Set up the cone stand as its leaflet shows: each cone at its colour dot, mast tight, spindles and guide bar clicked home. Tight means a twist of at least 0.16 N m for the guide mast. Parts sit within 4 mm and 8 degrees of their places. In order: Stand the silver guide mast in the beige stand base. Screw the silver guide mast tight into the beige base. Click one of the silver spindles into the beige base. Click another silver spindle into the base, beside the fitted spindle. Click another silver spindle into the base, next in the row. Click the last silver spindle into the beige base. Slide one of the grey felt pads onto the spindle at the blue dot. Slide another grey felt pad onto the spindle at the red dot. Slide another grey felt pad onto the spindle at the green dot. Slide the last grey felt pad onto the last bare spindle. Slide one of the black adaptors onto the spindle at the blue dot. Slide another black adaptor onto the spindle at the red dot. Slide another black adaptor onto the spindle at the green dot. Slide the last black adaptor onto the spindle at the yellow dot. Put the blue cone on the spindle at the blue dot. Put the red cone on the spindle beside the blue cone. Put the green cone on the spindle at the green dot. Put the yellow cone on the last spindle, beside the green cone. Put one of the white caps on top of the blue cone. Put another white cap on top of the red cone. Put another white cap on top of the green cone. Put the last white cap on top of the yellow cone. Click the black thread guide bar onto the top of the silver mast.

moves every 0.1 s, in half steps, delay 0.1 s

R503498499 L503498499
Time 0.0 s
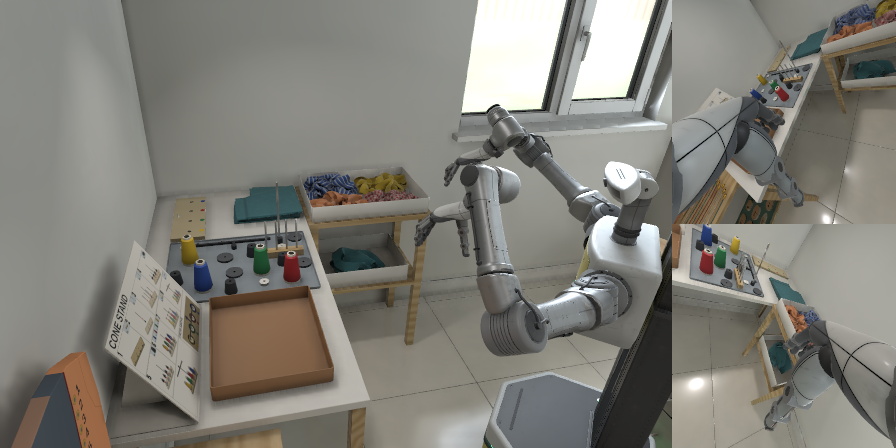C529 R614669631500600500412500548104t509490633i525612635m507613635r489613631e686653680 L574662521500600500588500452104t509510633i525388635m506387635r489387631e595661438

R502496501 L503496499
R502490501e500494500 L502490501e498494503
R504484500e499486502 L503482502e498484503
R504476500e499478502 L504474500e496476502
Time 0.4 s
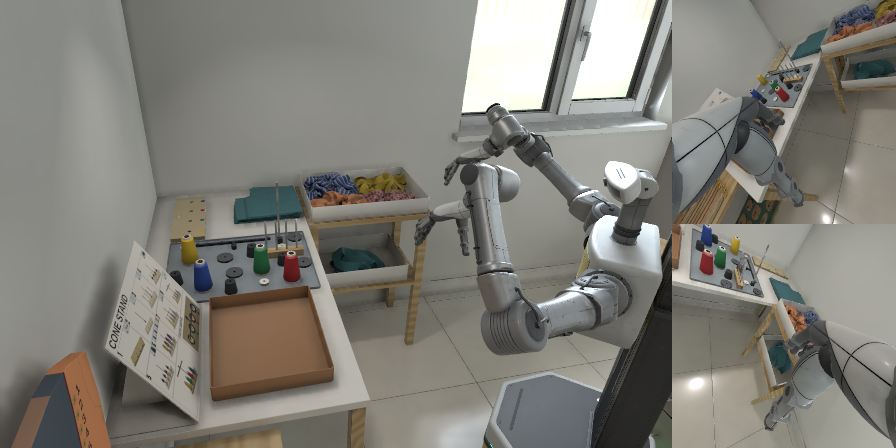C529 R613667631500600500412500548104t509490633i525612635m507613635r489613631e686652680 L574661521500600500588500452104t509510633i525388635m506387635r489387631e595660439

R503468499e497472501 L504468500e497470501
R502462501e498464499 L503462499e499464502
R502454501e498460499 L502454501e497460505
R504448500e498456499 L502448501e495458508
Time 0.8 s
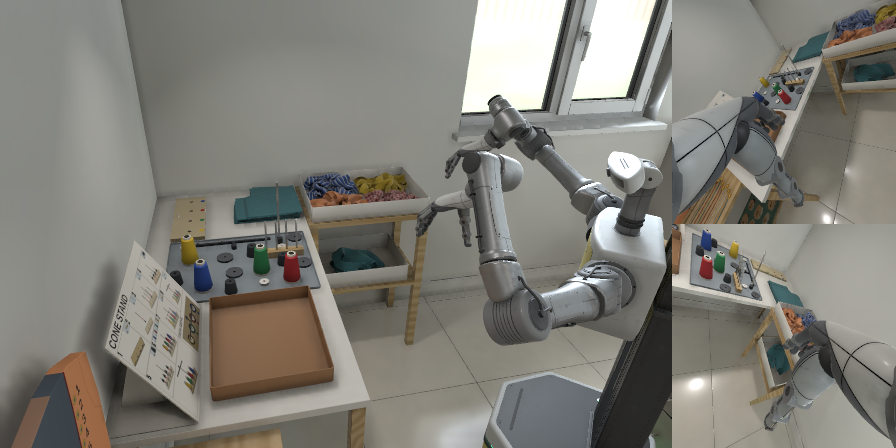C529 R614660631500600500412500548104t509490633i525612635m507613635r489613631e686645680 L574653521500600500588500452104t509510633i525388635m506387635r489387631e595653438

R504448500e498456499 L503448499e495458508
R503454499e498460499 L503454499e498460503
R503462499e497466501 L504462500e499464502
R502464501e497466501 L504462500e496464502
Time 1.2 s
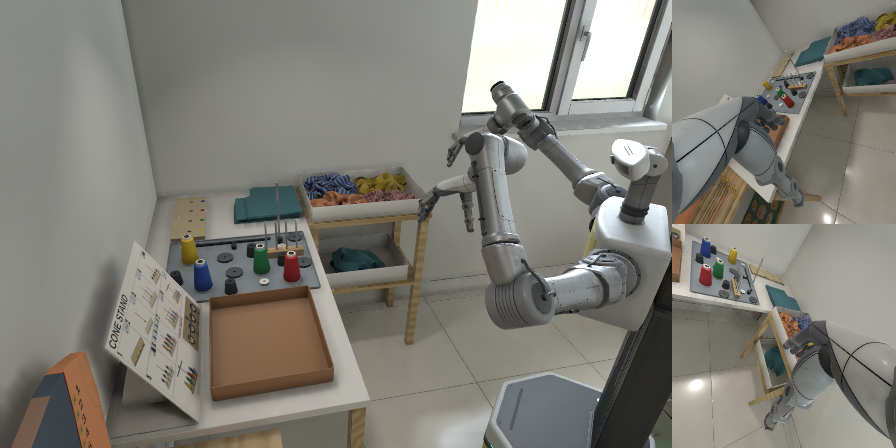C529 R614649631500600500412500548104t509490633i525612635m507613635r489613631e686635680 L574643521500600500588500452104t509510633i525388635m506387635r489387631e595644439

R502456501e498460499 L502456501e498460503
R503460499e500464500 L502460501e499462502
R504464500e499468502 L503464499e496466502
R504460500e499464502 L503460499e496464502
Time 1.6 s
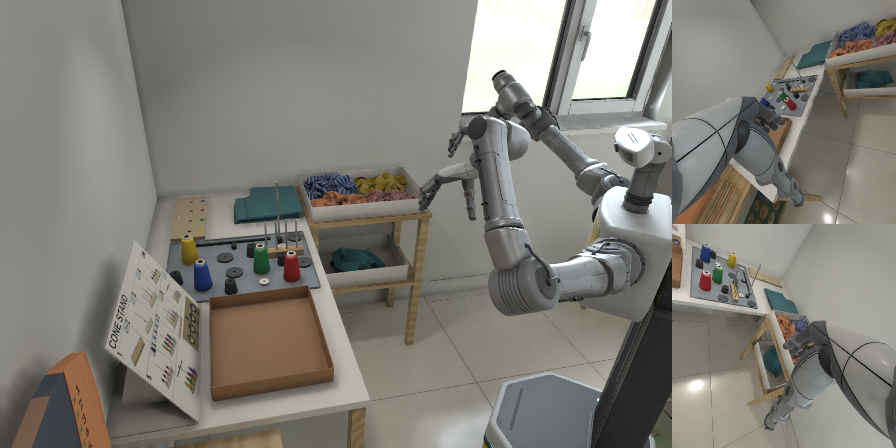C529 R614641631500600500412500548104t509490633i525612635m507613635r489613631e686627680 L574634521500600500588500452104t509510633i525388635m506387635r489387631e595635439

R503456499e498460499 L504454500e498458503
R503462499e498464499 L504460500e498462503
R503464499e499466502 L503464499e496466502
R502458501e499462502 L502458501e496462502
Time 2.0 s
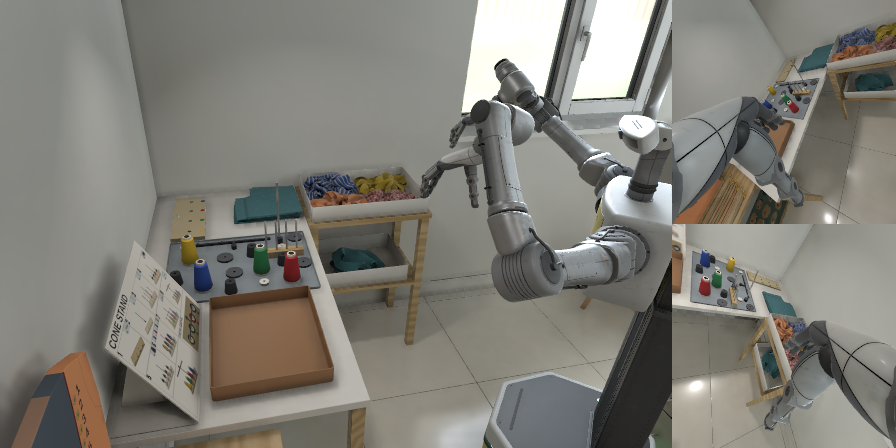C529 R614632631500600500412500548104t509490633i525612635m507613635r489613631e686618680 L575626521500600500588500452104t509510633i525388635m506387635r489387631e595626439

R503454502e498458499 L502454501e498458503
R504456500e498462499 L504456500e498460503
R504464500e497466501 L504462500e499464502
R503462499e497464501 L504460500e496464502
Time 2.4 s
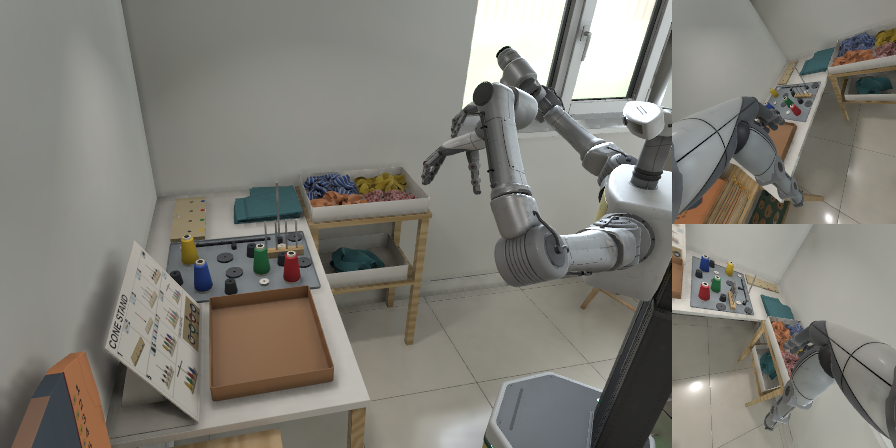C529 R614623631500600500412500548104t509490633i525612635m507613635r489613631e686609680 L575616521500600500588500452104t509510633i525388635m506387635r489387631e595617439

R502456501e498460499 L503456499e496460502
R503454499e498460499 L502456501e498460503
R504462500e499466502 L504462500e498464503
R504464500e499466502 L504462500e496464502
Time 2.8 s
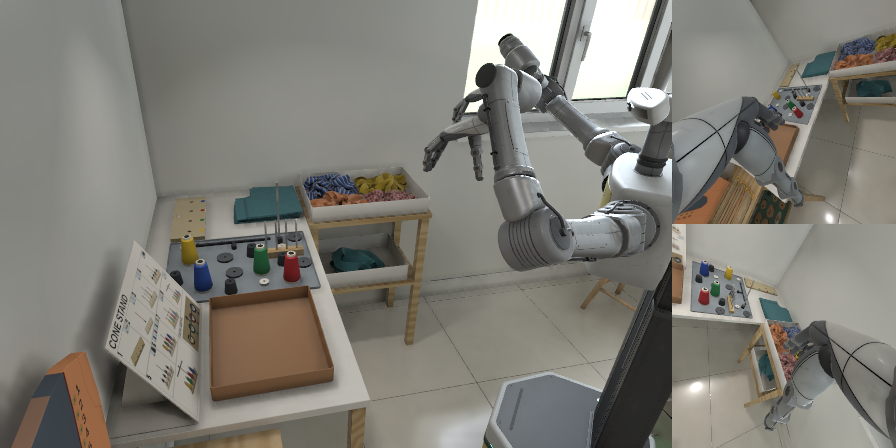C529 R614614631500600500412500548104t509490633i525612635m507613635r489613631e686600680 L574608521500600500588500452104t509510633i525388635m506387635r489387631e595608439

R502458501e497460501 L502456501e498460503
R502456501e498460499 L502456501e498460503
R504460500e498464499 L504460500e498464503
R504464500e497468501 L504464500e496466502
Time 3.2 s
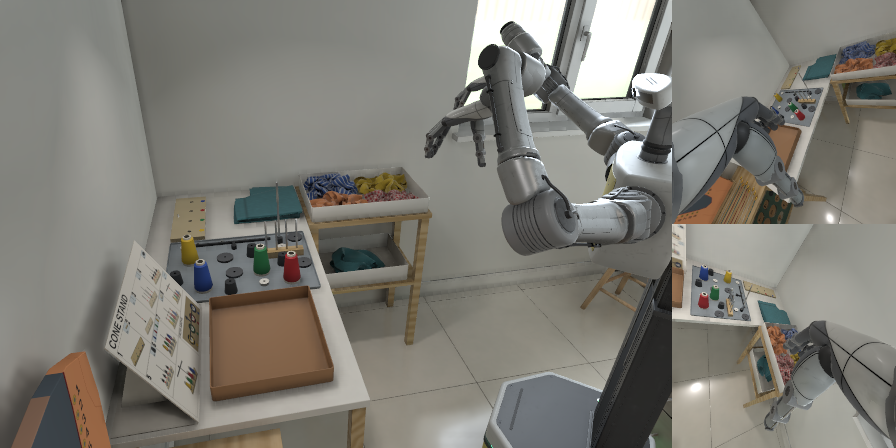C529 R613605631500600500412500548104t509490633i525612635m507613635r489613631e686591680 L574599521500600500588500452104t509510633i525388635m506387635r489387631e595600439

R504460500e497464501 L504460500e496464502
R503456499e498460499 L503456499e498460503
R503460499e498462499 L503458499e498462503
R504462500e499466502 L504462500e496464502
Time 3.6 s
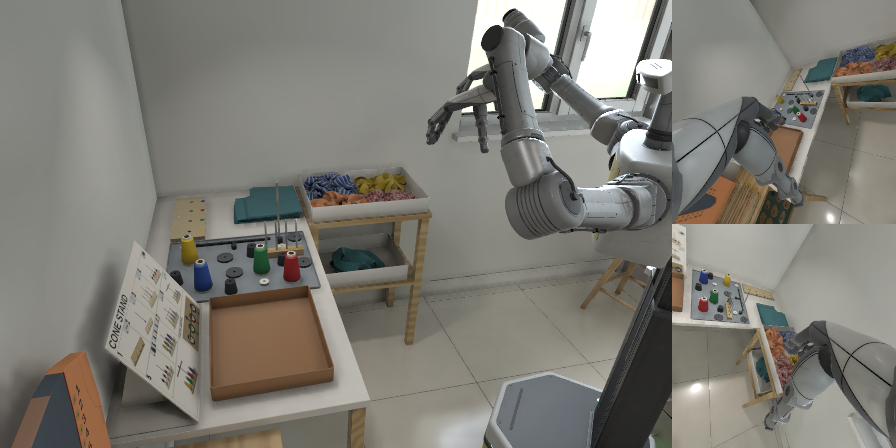C529 R614597631500600500412500548104t509490633i525612635m507613635r489613631e686583680 L574590521500600500588500452104t509510633i525388635m506387635r489387631e595591439

R503466502e499466502 L504466500e498464499
R503472502e499470502 L503472502e499468497
R504480500e499480502 L502480501e497478501
R503488499 L503486499e496492502
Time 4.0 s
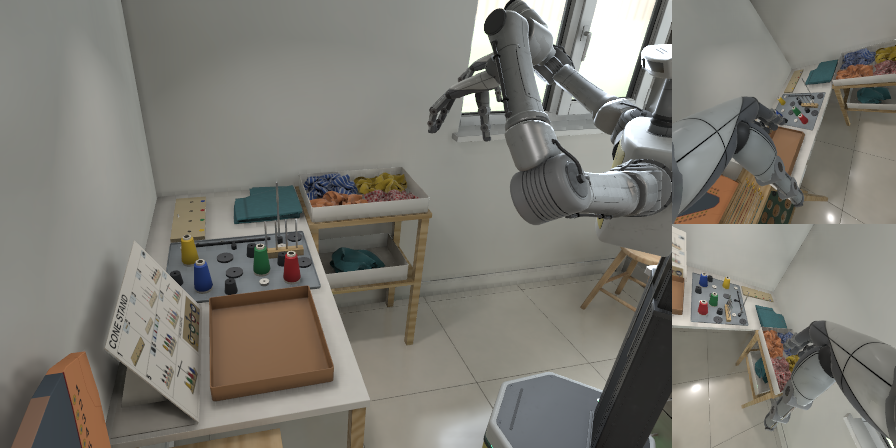C529 R614590631500600500412500548104t509490633i525612635m507613635r489613631e686575680 L574584521500600500588500452104t509510633i525388635m506387635r489387631e595583438

Le498498503
hold
hold
hold
hold
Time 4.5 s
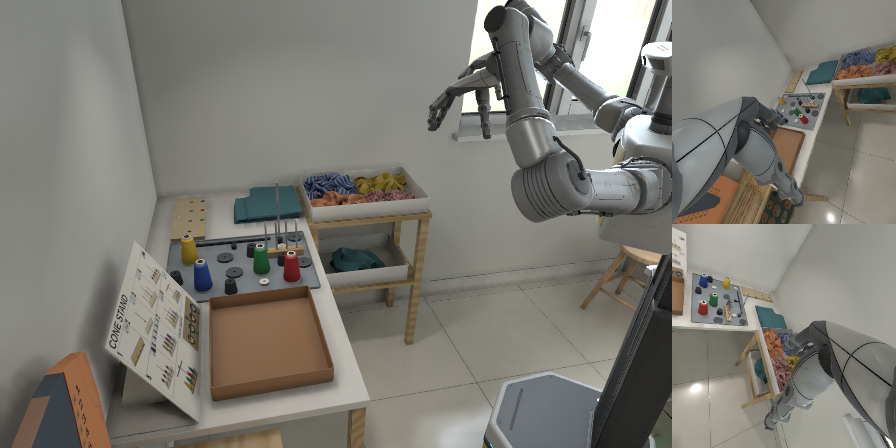C529 R613590631500600500412500548104t509490633i525612635m507613635r489613631e686574680 L574583521500600500588500452104t509510633i525388635m506387635r489387631e596582438

B502499501
B505498504
B509497507
B513495510
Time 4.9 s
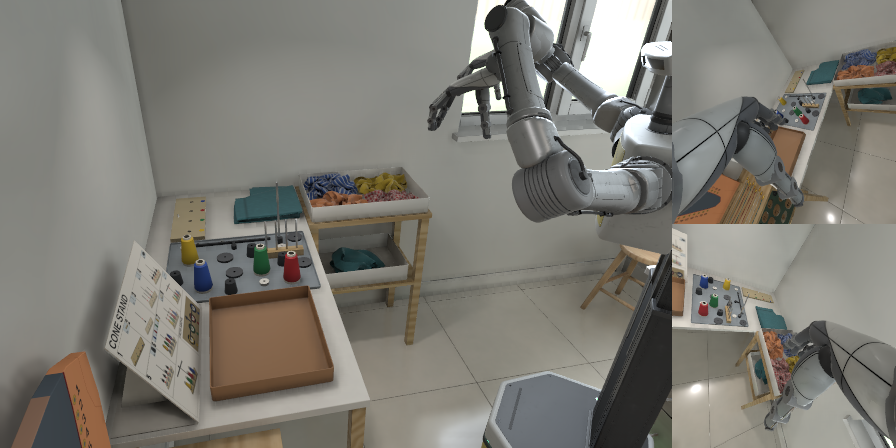C529 R612589631500600500412500547104t509490633i525612635m507613635r489613631e685574681 L574583521500600500588500453104t509510633i525388635m506387635r489387631e595582438

B518493514
B522492517
B525491520
L503498502 B529489523
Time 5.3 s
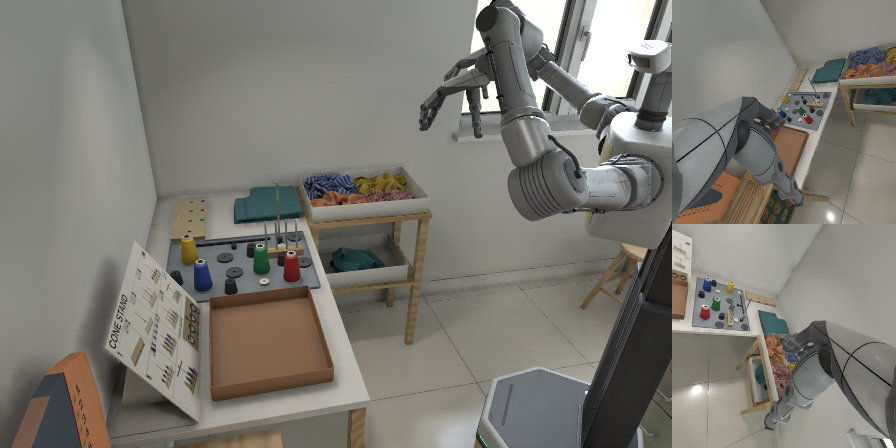C529 R603589633500600500410500544104t509490633i525612635m507613635r489613631e674574685 L569583521500600500590500456104t509510633i525388635m506387635r489387631e594582440

L504498500 B533488526
B536487528
B540486530
B543485533
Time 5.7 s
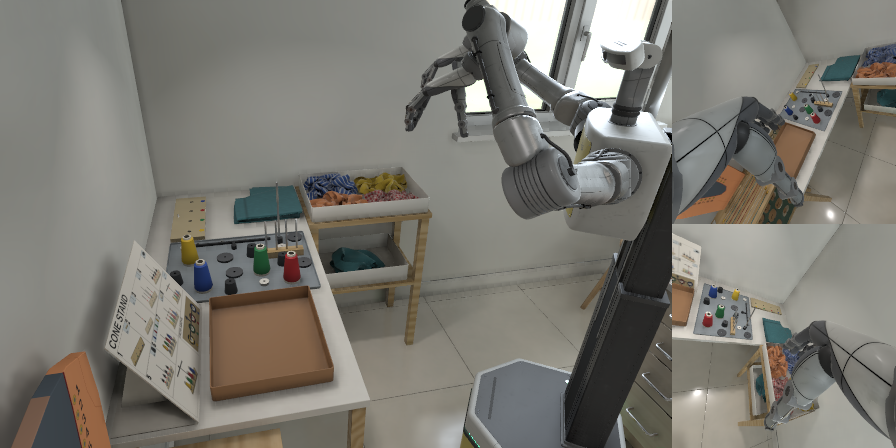C529 R583589635500600500406500535104t509490633i525612635m507613635r489613631e652574693 L559583521500600500594500465104t509510633i525388635m506387635r489387631e592582442

B545484535
B548483537
B550482539
B552482541
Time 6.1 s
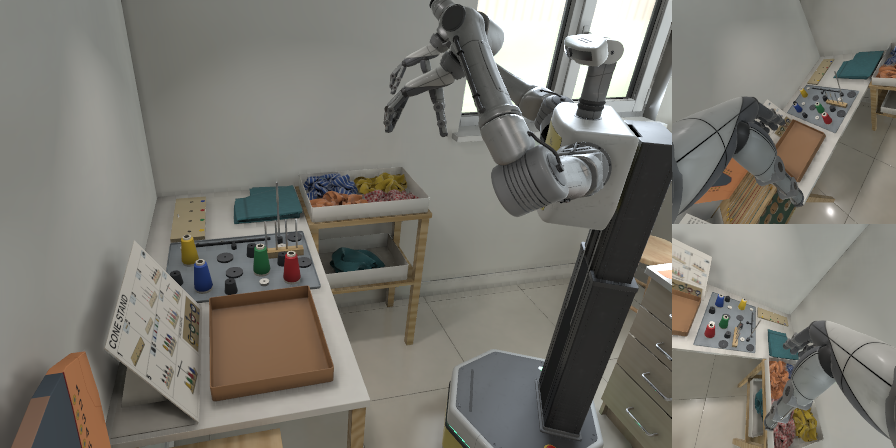C529 R558589635500600500403500525104t509490633i525612635m507613635r489613631e621574700 L547583519500600500597500475104t509510633i525388635m506387635r489387631e588582444

B554481542
B556481543
B557481544
B557480544
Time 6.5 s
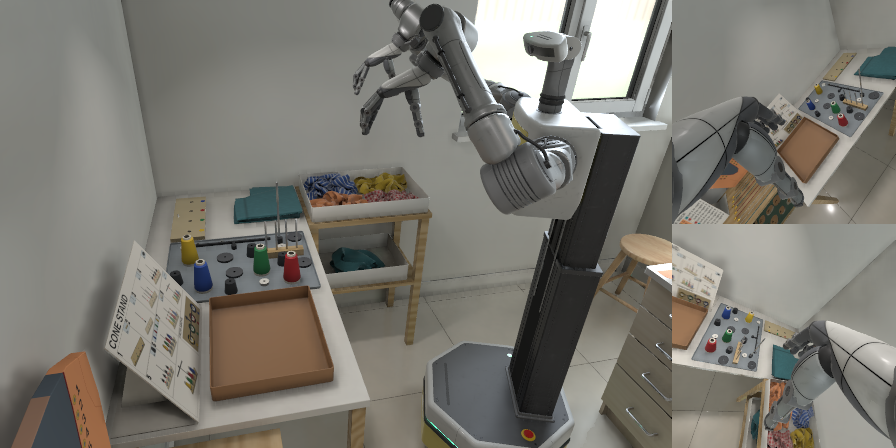C529 R529589632500600500401500512104t509490633i525612635m507613635r489613631e583574705 L533583516500600500599500488104t509510633i525388635m506387635r489387631e583582446

B557480544
B558480545
B558480545
B557480544
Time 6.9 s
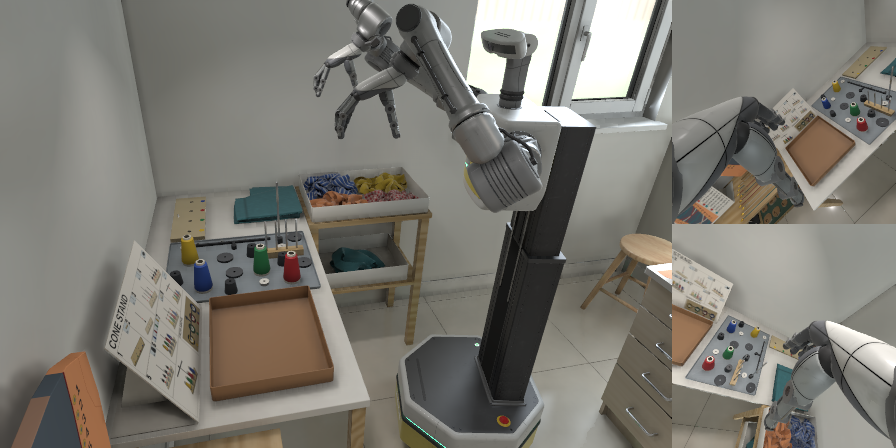C529 R498589625500600500400500498104t509490633i525612635m507613635r489613631e542574704 L519583510500600500600500502104t509510633i525388635m506387635r489387631e578582448

B556481543
B555481543
B554481542
B552482540
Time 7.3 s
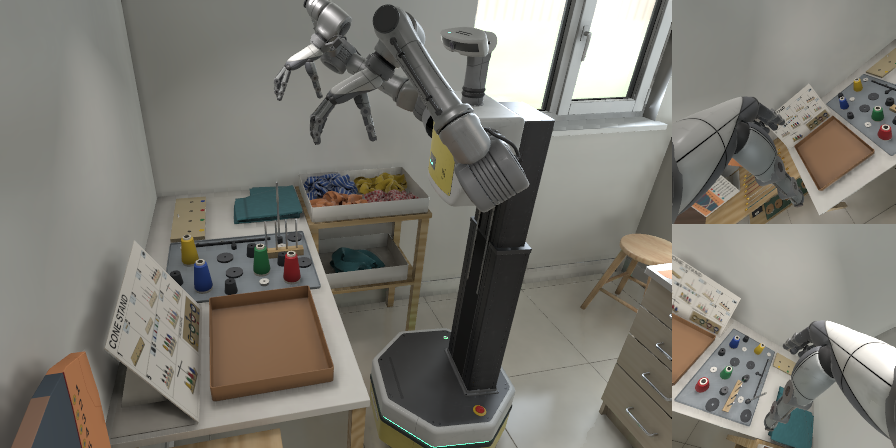C529 R473590615501600500401501486104t509490633i525612635m507613635r489613631e503574698 L507583504500600500599500514104t509510633i525388635m506387635r489387631e573582449

B550483539
B548483537
B546484535
B542485533
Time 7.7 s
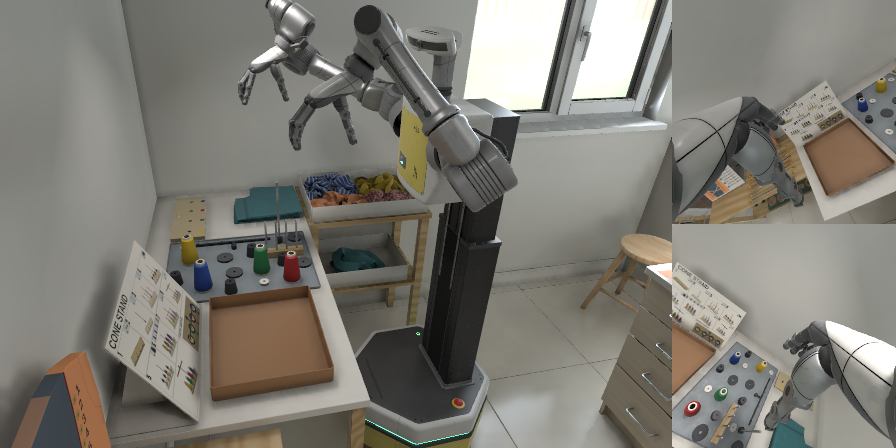C529 R449589602500600500403500475104t509490633i525612635m507613635r489613631e468574688 L496583496500600500597500525104t509510633i525388635m506387635r489387631e568582450

B539486531
B536487528
B533488525
B530489523
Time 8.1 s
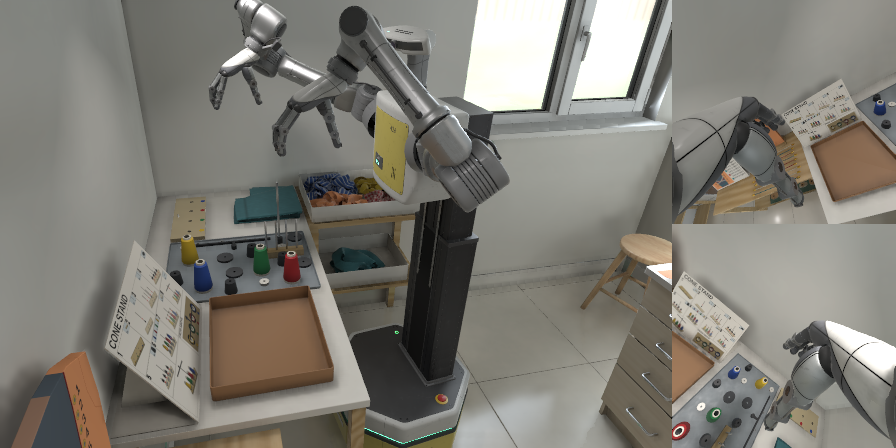C529 R429589589500600500407500464104t509490633i525612635m507613635r489613631e442574677 L487583488500600500593500535104t509510633i525388635m506387635r489387631e564581450

B526491520
B521492517
B517493514
B513495510
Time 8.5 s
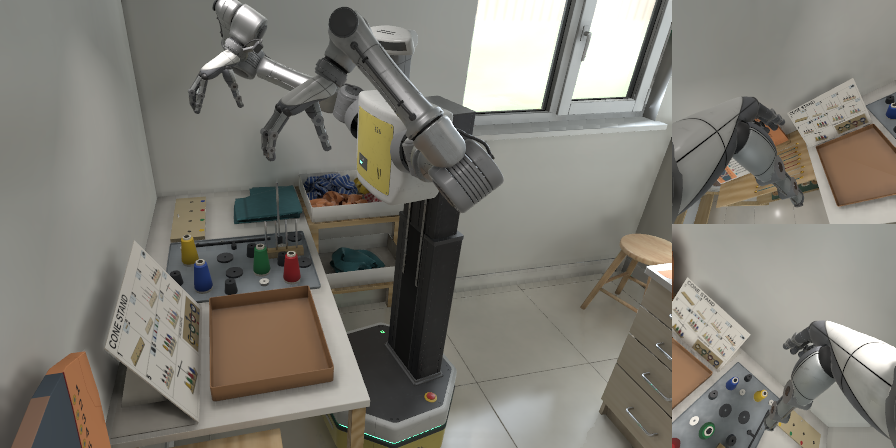C529 R419590580501600500409501459104t509490633i525612635m507613635r489613631e426574669 L482583483500600500591500541104t509510633i525388635m506387635r489387631e562581449

B509497507
B505498504
hold
hold
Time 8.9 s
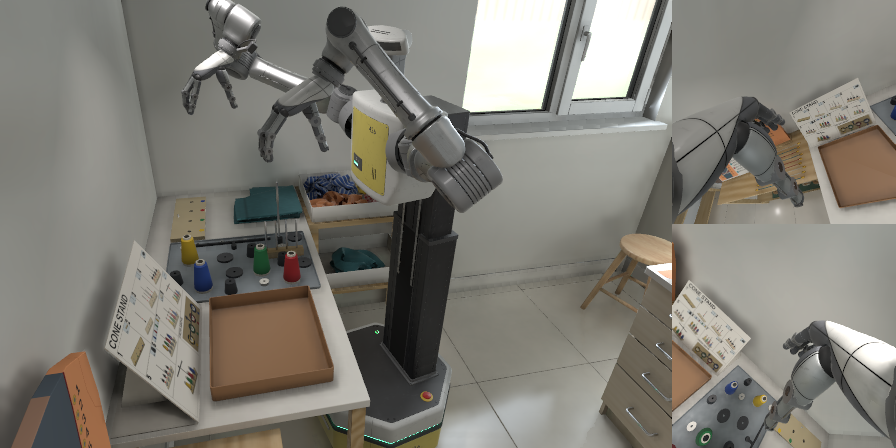C529 R416589578500600500410500457104t509490633i525612635m507613635r489613631e419574666 L481583481500600500590500543104t509510633i525388635m506387635r489387631e561581449

R502498504
hold
hold
hold
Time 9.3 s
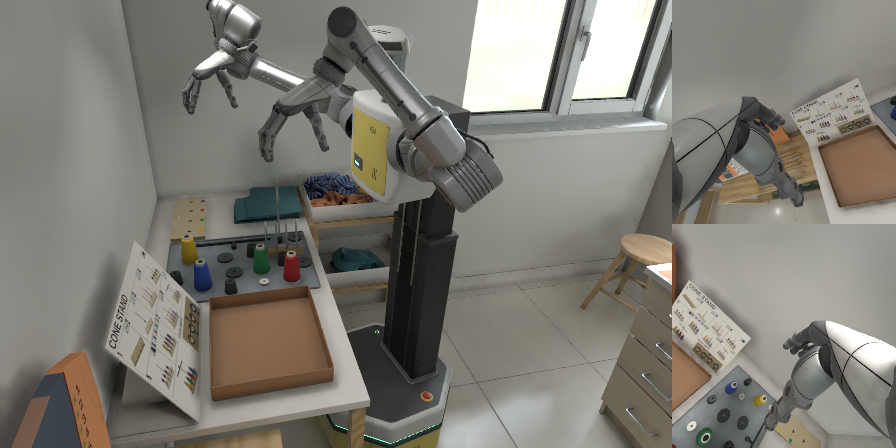C529 R416589578500600500410500457104t509490633i525612635m507613635r489613631e419574666 L482583481500600500590500543104t509510633i525388635m506387635r489387631e561582449

Rr500499500
Rr499481501
Rr499449488
Ri501500500r500434456
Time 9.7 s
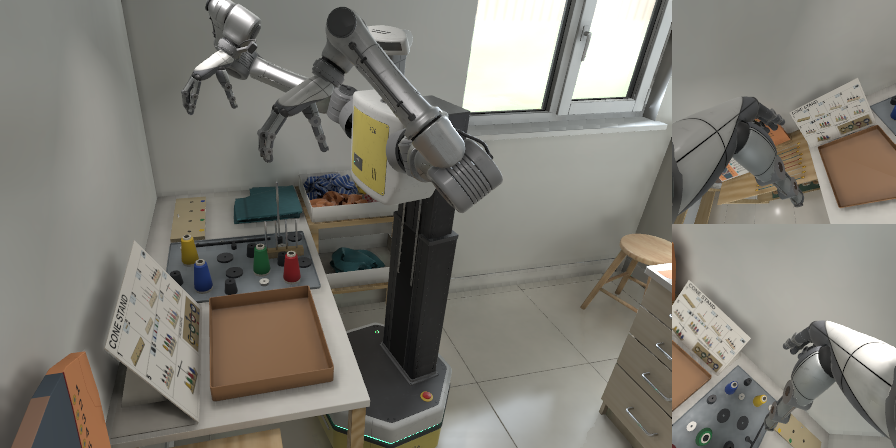C529 R416589578500600500410500457104t509490633i525612635m507613635r488602632e419574666 L481583481500600500590500543104t509510633i525388635m506387635r489387631e561582449

Rr501452446
Rr502481458
hold
Rr501499493
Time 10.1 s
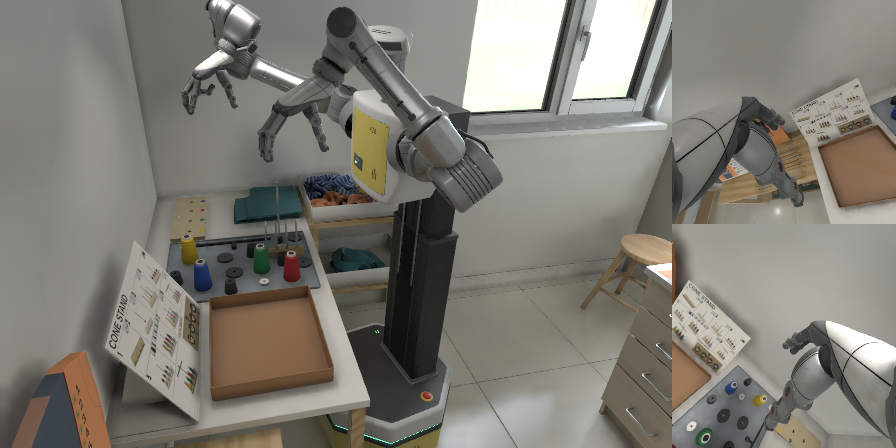C529 R416589578500600500410500457104t509490633i526612635m507613635r489542578e419574666 L481583481500600500590500543104t509510633i525388635m506387635r489387631e561582449

R501502506t500503501i500498501m500499500r500501495 L503500502
R502522520498500499500t501507501i500495501m500495500e506502532 L512520491500498500500e540496504
R505548538497500498500t502510501i500491501m500492500e511512561 L525542478500494500500e582494509
R508568555494498499500t502511500i500492499m500490500 L538558469499492502500
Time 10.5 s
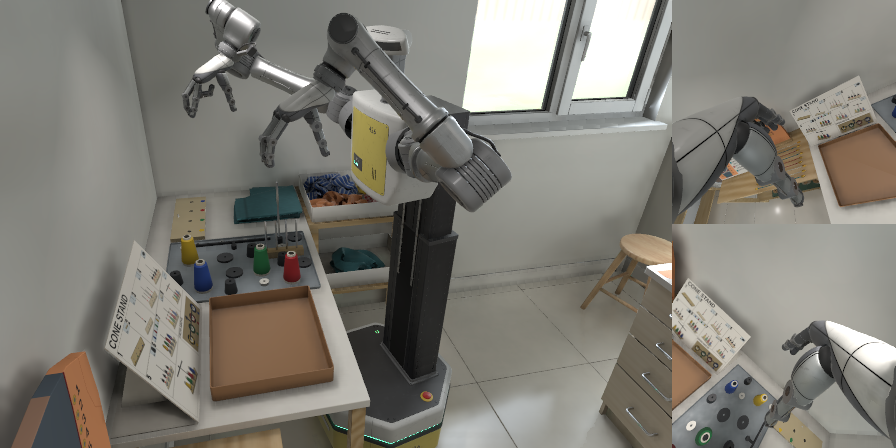C529 R416592579501600500409501458101t509493634i526609636m507611635r489543572e420574669 L482585480501600500590500543104t509510633i525388635m506387635r489387631e565581450

R506580563492498497500t501509499i500497498m500489500 L544566464499492502500
R502584565493498496500t501509500m500489500 L541570460500492500500
R502588565493500496500t501509500i500497499m500489500 L539572461500490500500
R502588565493500496500t502510500i500493500m500489500e537550589 L539572461500490500500
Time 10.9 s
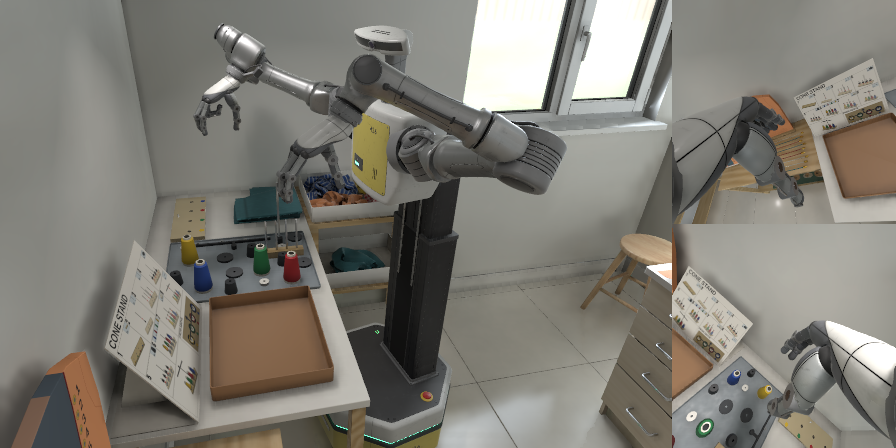C529 R417611593503600494410500456075t511507634i526600635m506596635r489543572e424583687 L492602471500600500587500549104t509510633i525388635m506387635r489387631e590576457

R502586565493500496500t502510500i500490500m500489500e545544587 L541572460500490500500
R503586563493498496500t502510500i500489500m500489500 L543572458501492503500
R504588561493498496500t500503500i500489500m500495500 L544572456501492503500
R504586561495500497500t500502500i500489500m500496500 L544572456499490502500
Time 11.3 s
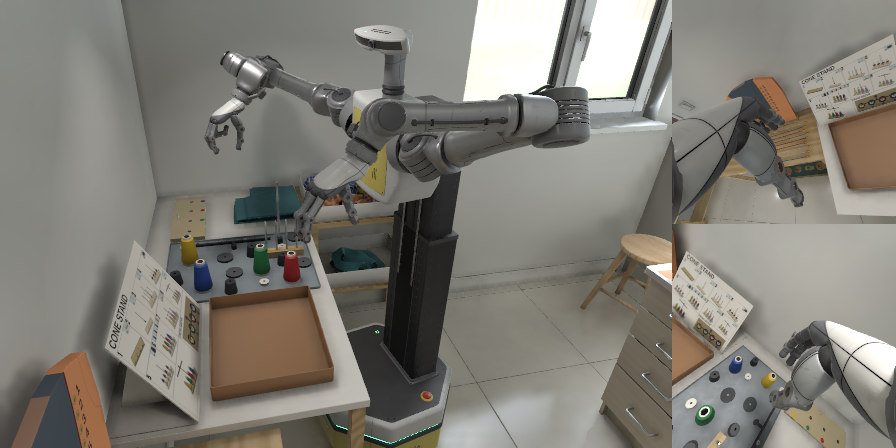C529 R417629605505599490410500456053t513518634i525590635m506584635r489543572e434592708 L499616463501600500584500554104t509510633i525388635m506387635r489387631e607562473

R506586563495500497500t500502500i500495500 L543574458500490500500
R505586564493498496500i500496500 L541572457500490500500
R503586563493498496500t500506499i500497499m500496499r500500499 L541572457498490499500
R506588563492500497500t500499500i500499500m500499500 L541572460498492499500
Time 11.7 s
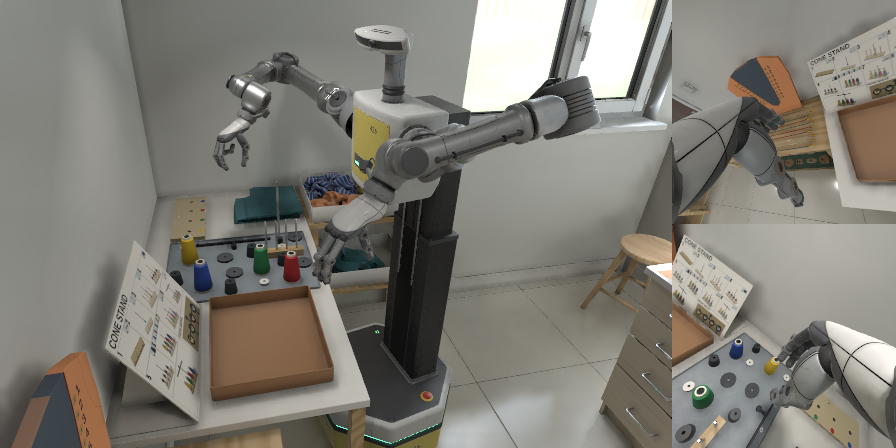C529 R418651620508598485411501455043t514521634i525580635m506580635r489543572e451591723 L509634452500600500579500561104t509510633i525388635m506387635r489387631e611558478

R510588560492500497500t500500501 L541572460499492502500
R516588554492498497500t500499500 L543572458499490502500
R523590550493496496500m500501500r500500501 L541572457498490499500
R534590544493496496500 L540572459498492499500
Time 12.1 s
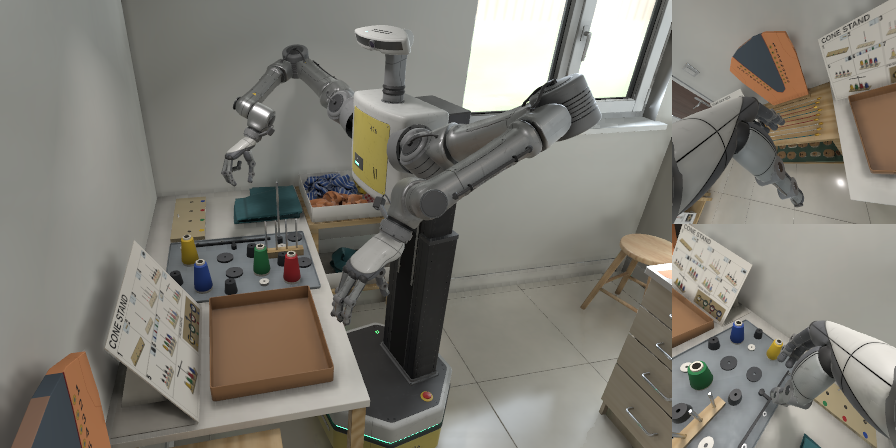C529 R421671632511597479411500453042t514522634i526580635m506579635r489543571e462586729 L518651443500600500575500566104t509510633i525388635m506387635r489387631e611558478

R542590538493496496500 L541572460500492500500
R549588531492494495500 L543572458500490500500
R555586525492492495500 L541572460498490499500
R560584521493492496500 L539568461498492499500
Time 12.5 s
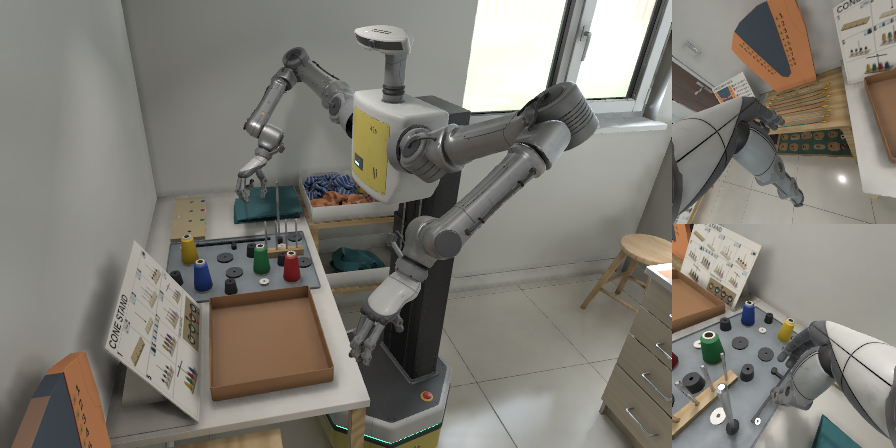C529 R430691639515595474414500450042t514522634i526580635m506580635r489543572e463589731 L526668433500600501571500571104t509510633i525388635m506387635r489387631e608561473

R561584519493492496500 L537564464498492499500
R555582513493494496500 L531552470498492499500
R548576506495494497500e521582520 L521534478
R533562500e526582519 L512516489
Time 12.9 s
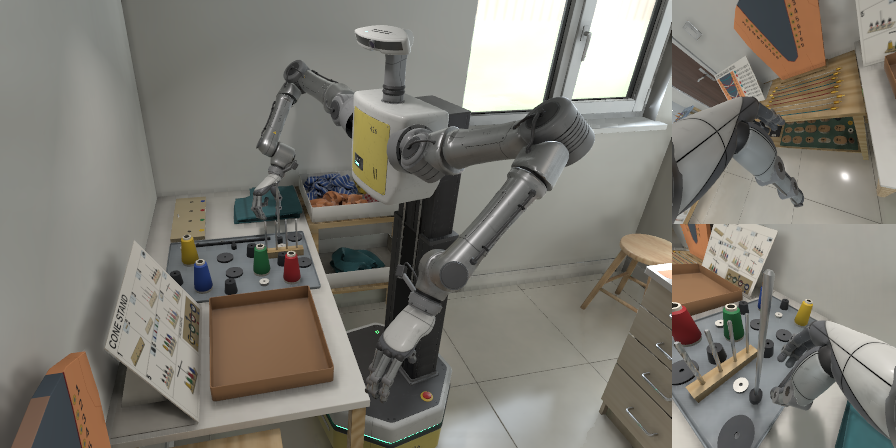C529 R443709642520593469417500445042t514522634i526580635m506580635r489543572e464601734 L534681426500600500567500575104t509510633i525388635m506387635r489387631e605567468

R519546496e521568511
R508526495 L502498501500498500500
hold
hold
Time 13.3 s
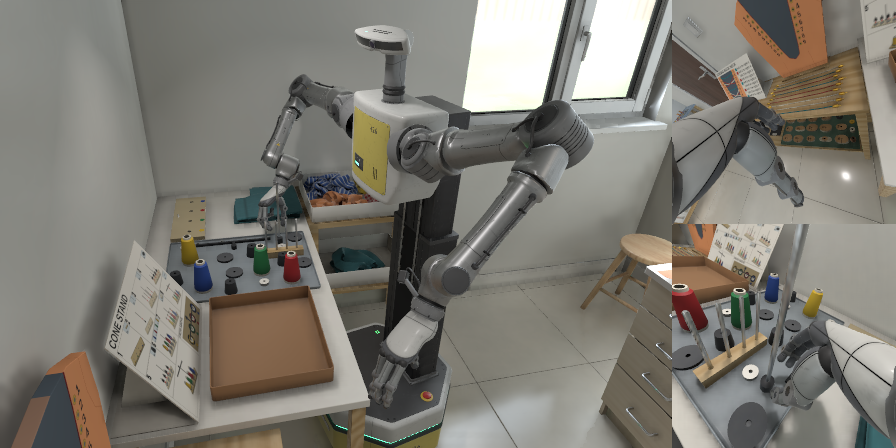C529 R447718641521593469417500444042t514522634i526580635m506580635r489543572e469616737 L535682425500600500566500575104t509510633i525388635m506387635r489387631e604568467

hold
hold
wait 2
L502498504
R503498502
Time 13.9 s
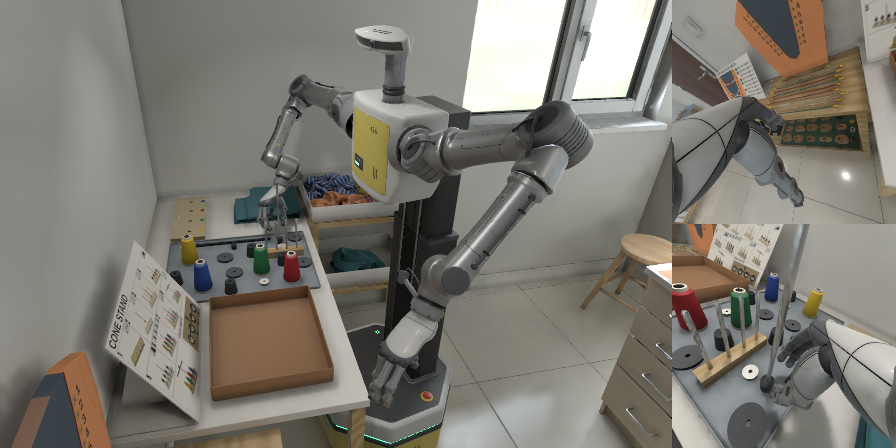C529 R446718641521593469417500444042t514522634i526580635m506580635r489543572e469616737 L534682425500600500566500575104t509510633i525388635m506387635r489387631e604568467

hold
L502496501
hold
hold
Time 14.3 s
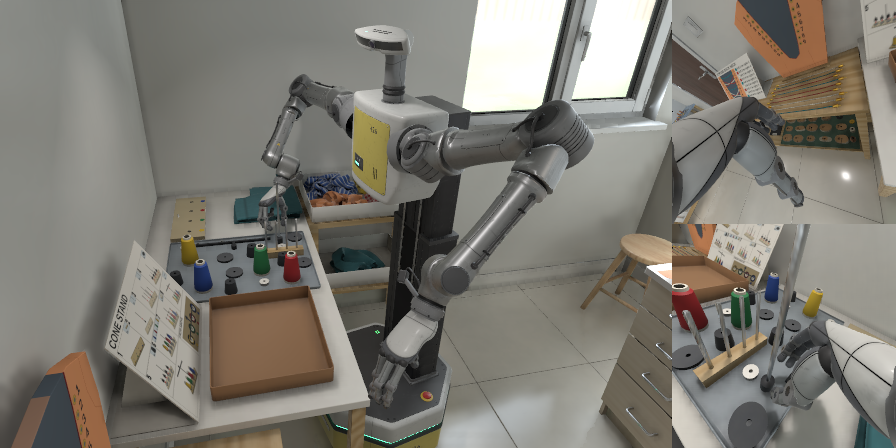C529 R447718641521593469417500444042t514522634i526580635m506580635r489543572e469616737 L535682425500600500566500575104t509510633i525388635m506387635r489387631e604568467

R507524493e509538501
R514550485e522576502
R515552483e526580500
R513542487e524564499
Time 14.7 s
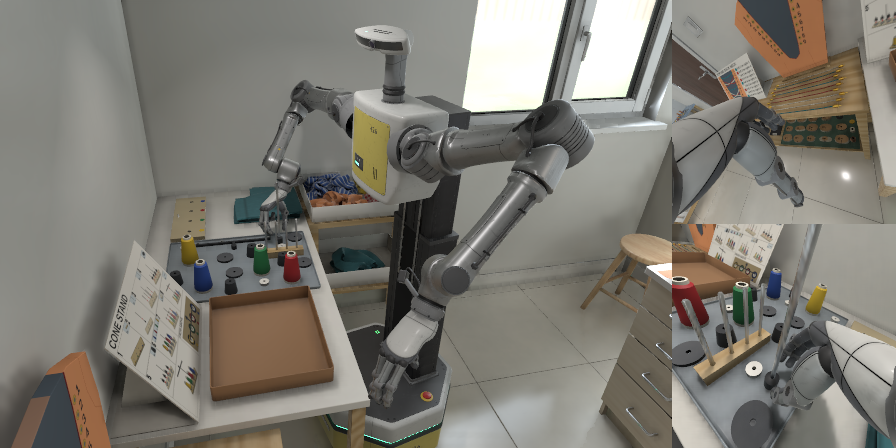C529 R448722640521593469417500444042t514522634i526580635m506580635r489543572e471624737 L535682425500600500566500575104t509510633i525388635m506387635r489387631e604568467

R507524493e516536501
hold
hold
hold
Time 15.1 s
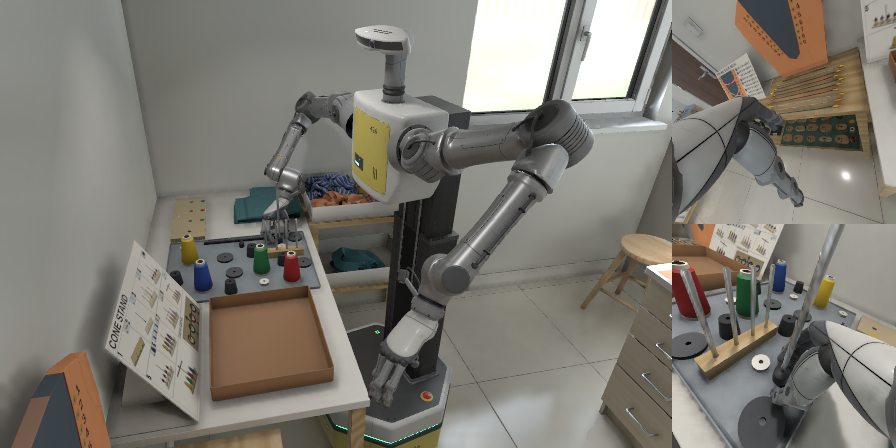C529 R450729638521593469417500444042t514522634i526580635m506580635r489543572e474632737 L535682425500600500566500575104t509510633i525388635m506387635r489387631e604568467

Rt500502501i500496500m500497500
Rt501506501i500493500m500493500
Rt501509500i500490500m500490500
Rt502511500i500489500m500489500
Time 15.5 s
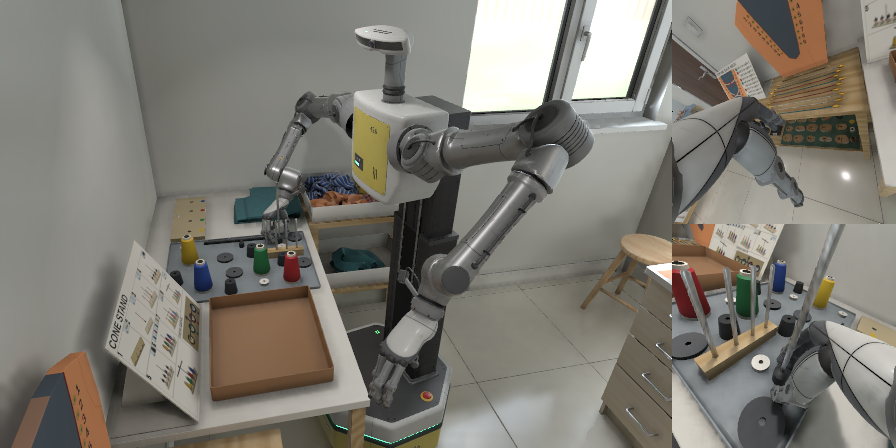C529 R450729638521593469417500444034t514525634i526575636m506575635r489543572e474632737 L535682425500600500566500575104t509510633i525388635m506387635r489387631e604568467

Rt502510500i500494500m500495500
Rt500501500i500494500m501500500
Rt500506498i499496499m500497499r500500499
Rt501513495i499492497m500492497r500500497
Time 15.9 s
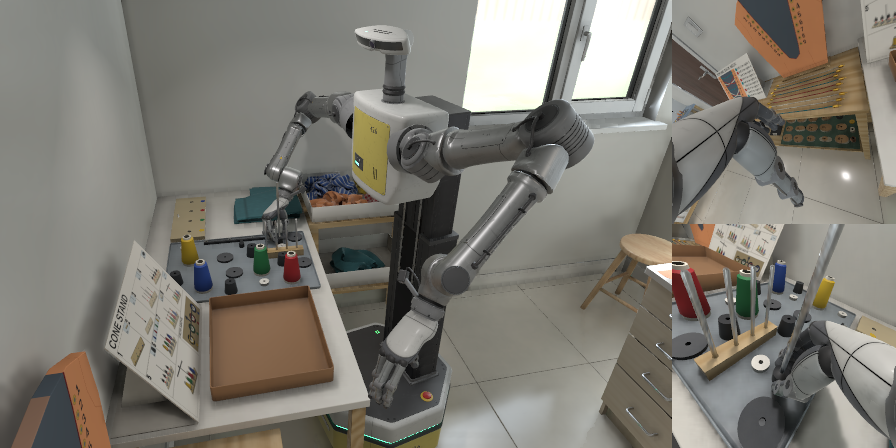C529 R450729638521593469417500444022t515531635i526568636m507570636r489543572e474632737 L535682425500600500566500575104t509510633i525388635m506387635r489387631e604568467

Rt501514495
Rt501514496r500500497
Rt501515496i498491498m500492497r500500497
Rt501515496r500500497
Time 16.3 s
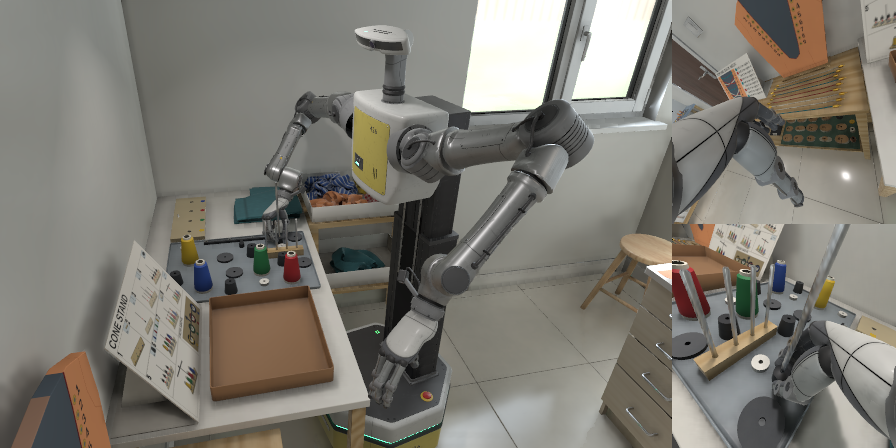C529 R449729638521593469417500444020t516532634i526568635m507568635r489543568e474632737 L534682425500600500566500575104t509510633i525388635m506387635r489387631e604568467

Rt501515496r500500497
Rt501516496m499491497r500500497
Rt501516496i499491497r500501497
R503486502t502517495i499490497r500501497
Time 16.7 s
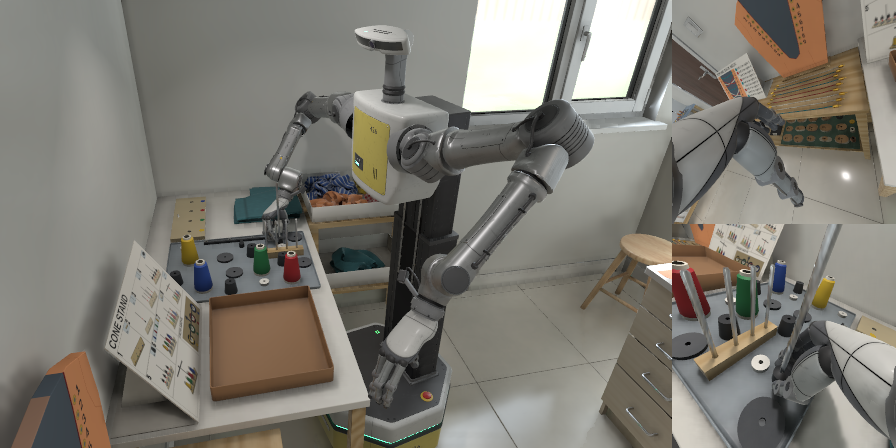C529 R449729638521593469417500444020t516532634i526567636m507568635r489543565e474632737 L535682425500600500566500575104t509510633i525388635m506387635r489387631e604568467

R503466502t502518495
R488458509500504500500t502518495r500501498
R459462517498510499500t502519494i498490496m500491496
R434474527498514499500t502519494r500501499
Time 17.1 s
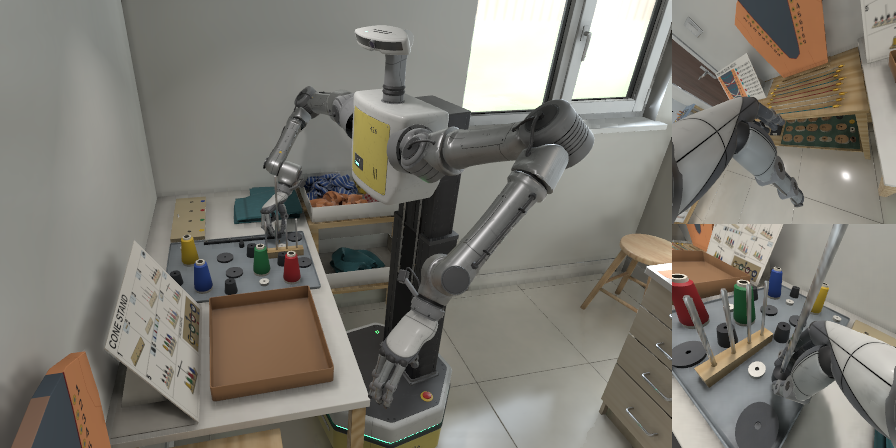C529 R447722639520593469416500446019t516532634i527567636m506567635r489545561e474627738 L535682425500600500566500575104t509510633i525388635m506387635r489387631e604568467

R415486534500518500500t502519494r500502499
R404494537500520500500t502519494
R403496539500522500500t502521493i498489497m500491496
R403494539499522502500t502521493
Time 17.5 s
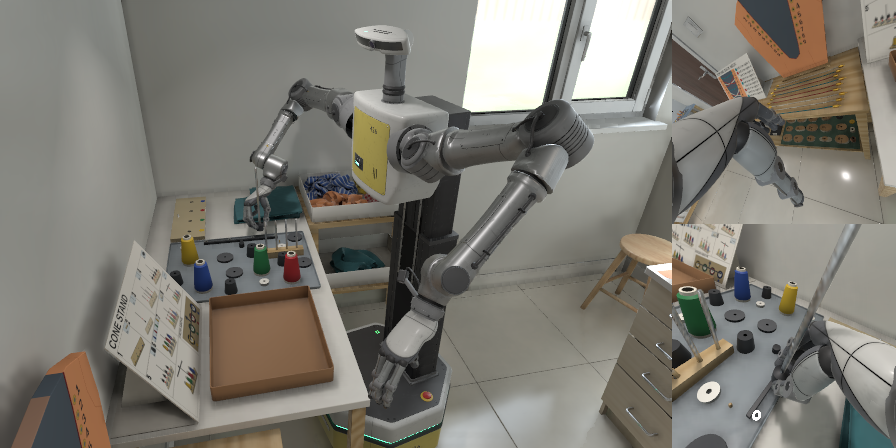C529 R428720646516593466409501458019t516532634i526567635m507567635r489547560e468619736 L534682425500600500566500575104t509510633i525388635m506387635r489387631e604568467

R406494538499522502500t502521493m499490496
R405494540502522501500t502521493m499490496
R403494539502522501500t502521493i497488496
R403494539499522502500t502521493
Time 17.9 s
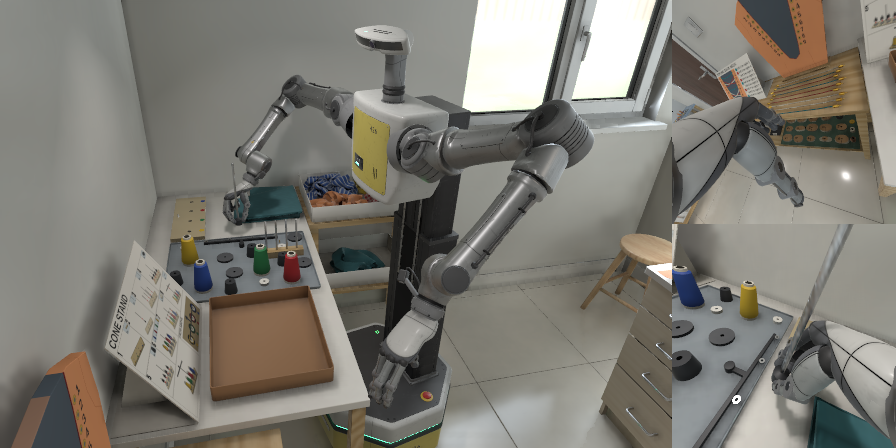C529 R406719654510593464404501474019t516533634i527567636m506567635r489547560e462616733 L535682425500600500566500575104t509510633i525388635m506387635r489387631e605568467

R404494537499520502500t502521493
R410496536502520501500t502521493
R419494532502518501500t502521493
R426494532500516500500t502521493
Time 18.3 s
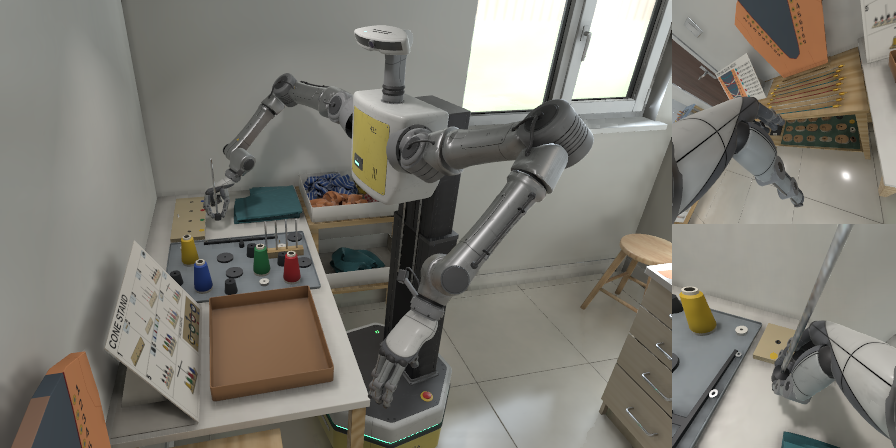C529 R385718661505593463401501489019t516532634i526567636m506567635r489547560e454613727 L534682425500600500566500575104t509510633i525388635m506387635r489387631e605568467

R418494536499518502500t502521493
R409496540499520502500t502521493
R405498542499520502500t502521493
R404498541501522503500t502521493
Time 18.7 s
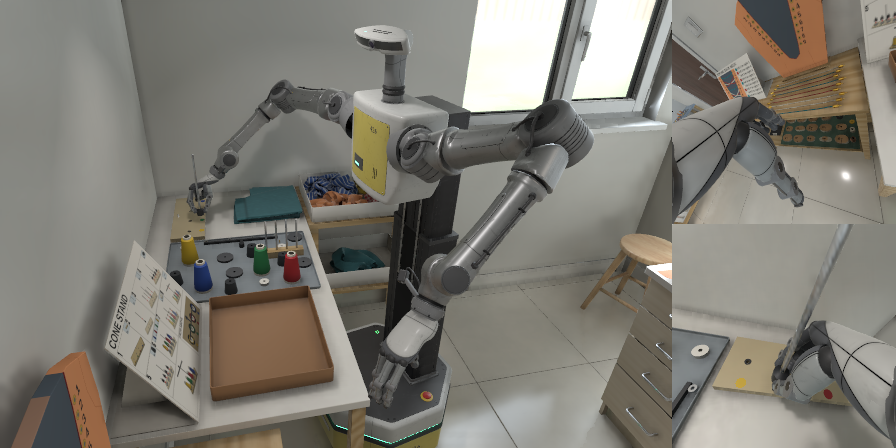C529 R366717668500593462400501503019t516532634i526567636m506567635r489547560e451619725 L535682425500600500566500575104t509510633i525388635m506387635r489387631e605568467

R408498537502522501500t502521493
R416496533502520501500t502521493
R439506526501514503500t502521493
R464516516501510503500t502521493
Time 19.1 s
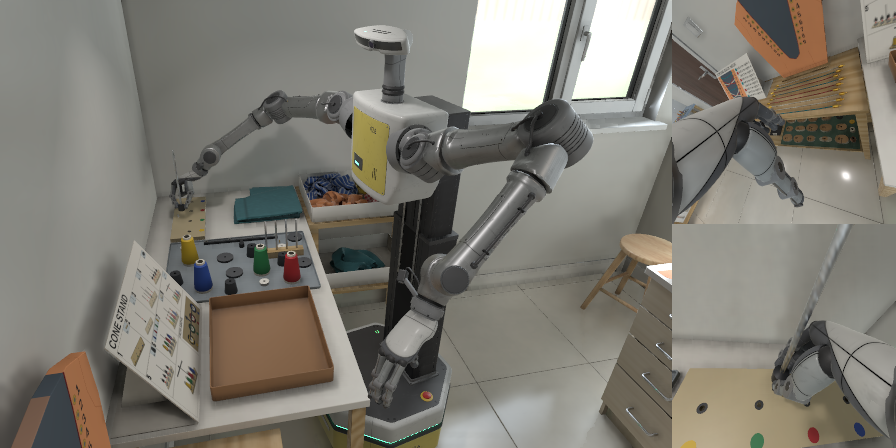C529 R346716676494592462402501517019t516533634i526567636m506567635r489547560e445628719 L534682425500600500566500575104t509510633i525388635m506387635r489387631e605568467

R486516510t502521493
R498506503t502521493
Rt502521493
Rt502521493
